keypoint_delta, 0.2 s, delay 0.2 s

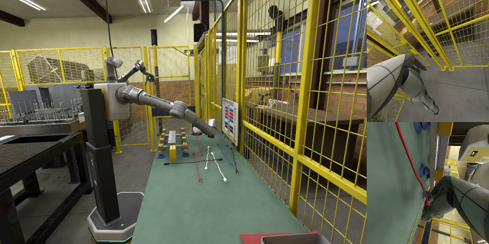R 93 467 1540, -3 56 83, -100 -4 -1, 2, tips 17 37 122, 19 63 124, 7 47 70, -11 45 61. L -353 28 2042, 0 100 0, -74 0 -67, 73, tips 9 10 133, 17 -112 134, 7 -47 81, -11 -44 72. Base. Camera 1369, -1 22 98, 100 4 0

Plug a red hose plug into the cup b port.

R505494523539478507549476515t501510497i502490496m500501498r500502499 L500500500501500500500500500t500500500i500500500m500500501r500500500
